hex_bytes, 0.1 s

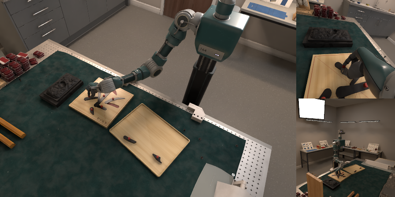R -303 972 765, -37 92 -16, -50 -5 87, 1, tips 15 35 125, 16 58 126, 7 45 65, -10 43 57, -22 41 52. Base. Camera 1811, 5 78 62, 100 -7 0

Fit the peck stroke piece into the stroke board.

7F480280A800800800FEF800800800800800800800800800800800800800800800800800800
